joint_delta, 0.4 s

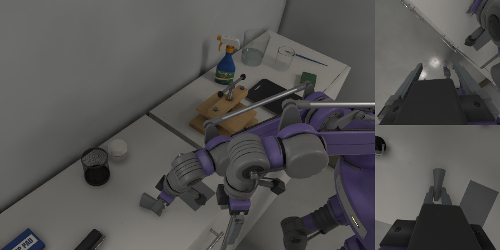R joints -21 56 90 -20 70 57, 690 33 32, 29 -18 -94, -52 -85 0, 18. L joints 3 22 80 0 81 -3, 533 201 215, 0 0 -100, 0 -100 0, 80. Torso joints 272. Camera 724 610 952, -12 -70 -70, -99 9 8

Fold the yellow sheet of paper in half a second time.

R500500496500500500485
